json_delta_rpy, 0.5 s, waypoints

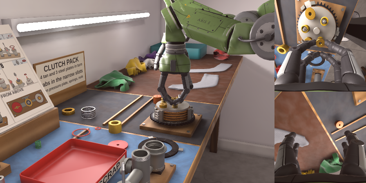R 415 -336 141, 0 0 -100, 63 78 0, 126, tips 18 -74 147, 18 74 146, -18 74 146, -18 -74 147. L 360 -11 101, 0 0 -100, -100 -1 0, 17, tips 19 17 146, 18 -17 146, -18 -6 143, -18 5 142. Base. Camera 247 833 391, 25 -92 -29, -96 -26 -1

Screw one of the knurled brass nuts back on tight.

{"right": {"position": {"x": 0.2, "y": 0.0, "z": 0.1}, "rotation": {"roll": 0.2, "pitch": -0.1, "yaw": 0.0}, "thumb": {"thumb_x": 0.1, "thumb_y": 0.1, "thumb_z": 0.0}, "index": {"index_x": 0.0, "index_y": -0.1, "index_z": 0.1}, "middle": {"middle_x": 0.0, "middle_y": -0.7, "middle_z": 0.6}, "ring": {"ring_x": 0.0, "ring_y": 0.2, "ring_z": 0.2}}, "left": {"position": {"x": 15.8, "y": -9.7, "z": 0.4}, "rotation": {"roll": -0.2, "pitch": -0.3, "yaw": -61.9}, "grip": 0.02, "thumb": {"thumb_x": -1.0, "thumb_y": -12.0, "thumb_z": -4.0}, "index": {"index_x": 0.0, "index_y": 16.0, "index_z": -6.0}, "middle": {"middle_x": 0.0, "middle_y": 9.0, "middle_z": -4.0}, "ring": {"ring_x": 0.0, "ring_y": -9.0, "ring_z": -3.0}}, "base": {"forward": 0.3, "left": 0.0, "turn_left": 0.0}}
